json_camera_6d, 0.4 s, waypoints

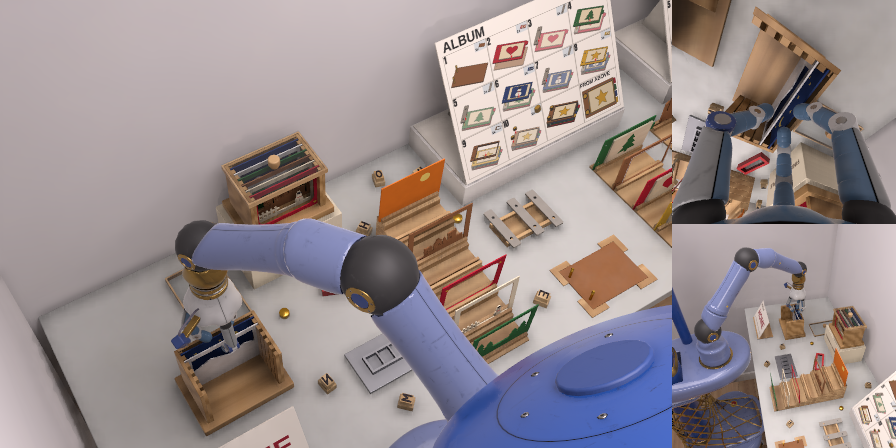R -195 186 1455, 0 62 79, -55 -66 52, 27, tips 0 -22 147, 18 11 147, -18 10 147. Base. Camera 1424, 0 -60 -80
{"arm": {"position": [-0.195, 0.186, 1.455], "rotation": [-0.838, 0.432, -0.333, -0.545, -0.659, 0.518], "gripper": 0.027, "thumb": [0.000, -0.022, 0.147], "index": [0.018, 0.011, 0.147], "middle": [-0.018, 0.010, 0.147]}, "base": [0.000, 0.000, 0.000]}

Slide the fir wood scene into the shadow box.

{"arm": {"position": [-0.163, 0.165, 1.430], "rotation": [-0.838, 0.432, -0.333, -0.545, -0.658, 0.519], "gripper": 0.042, "thumb": [0.000, -0.029, 0.147], "index": [0.025, 0.015, 0.146], "middle": [-0.025, 0.014, 0.146]}, "base": [0.000, 0.000, 0.000]}
